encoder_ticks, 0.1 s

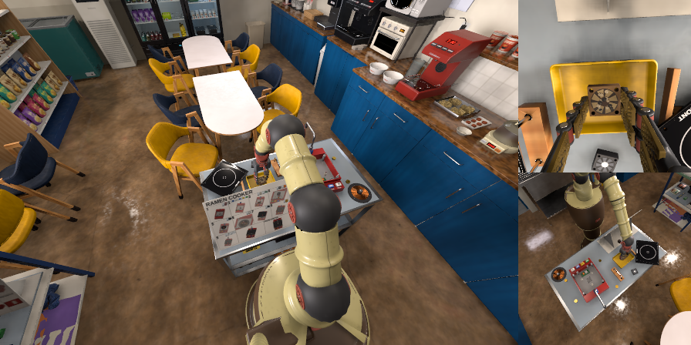R joints 6 43 29 74 0 34 -6, 675 -67 56, -1 0 -100, 0 100 0, 49. Torso joints 380. Base. Head -19 53. Camera 52 166 1014, 57 -20 -80, -33 -95 0
2117,2533,2378,2894,2049,2435,1982,49,380,0,0,2048,1832,2650

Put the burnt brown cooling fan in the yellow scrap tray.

2118,2555,2385,2883,2049,2413,1981,38,380,0,0,2048,1832,2650
